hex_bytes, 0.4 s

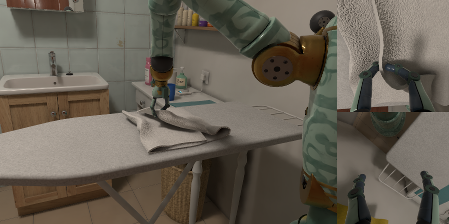R 456 141 787, 0 100 0, -94 0 34, 83, tips 0 -50 96, 0 49 97. L -12 265 752, 1 99 15, 91 -7 41, 0, tips 0 -6 87, 0 -15 99. Camera 1195, 2 33 95, 100 -5 0

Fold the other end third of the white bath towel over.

8037FD7FF8008008000008008008008008008007C65EA81E66E76F811FFF800800800800800800
